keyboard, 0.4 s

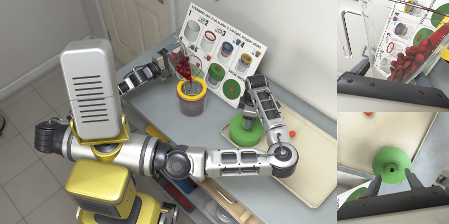R 232 1116 753, 0 100 0, -27 0 -96, 64. L -26 1041 1036, 80 6 60, 8 97 -21, 100. Base. Camera 1229, -6 81 58, 100 7 0

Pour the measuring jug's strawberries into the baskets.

L> r3 s1 i1 j1 x15
